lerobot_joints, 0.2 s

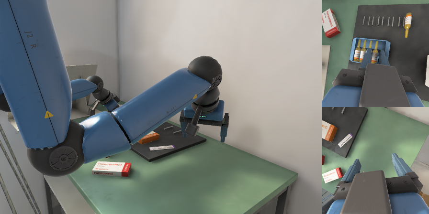R joints 10 3 114 23 -92 -40, 528 -209 145, 44 31 -84, 57 -82 0, 94. L joints 15 2 93 -3 -56 -20, 571 352 43, 60 20 -77, -2 -97 -26, 25. Torso joints 721. Base. Camera 27 -622 405, 61 74 -28, 77 -63 2
{"right_j1.pos": 10.3, "right_j2.pos": 2.7, "right_j3.pos": 113.8, "right_j4.pos": 22.9, "right_j5.pos": -92.0, "right_j6.pos": -39.5, "right_grip.pos": 100, "left_j1.pos": 14.6, "left_j2.pos": 1.8, "left_j3.pos": 93.5, "left_j4.pos": -2.7, "left_j5.pos": -55.9, "left_j6.pos": -20.1, "left_grip.pos": 27, "t1.pos": 720.9, "forward.pos": 0.0, "left.pos": 0.0, "turn_left.pos": 0.0}

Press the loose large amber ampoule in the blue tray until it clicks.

{"right_j1.pos": 10.3, "right_j2.pos": 2.7, "right_j3.pos": 113.8, "right_j4.pos": 22.9, "right_j5.pos": -92.0, "right_j6.pos": -39.5, "right_grip.pos": 100, "left_j1.pos": 14.6, "left_j2.pos": 1.9, "left_j3.pos": 93.6, "left_j4.pos": -2.6, "left_j5.pos": -56.2, "left_j6.pos": -20.2, "left_grip.pos": 27, "t1.pos": 721.0, "forward.pos": 0.0, "left.pos": 0.1, "turn_left.pos": 0.0}
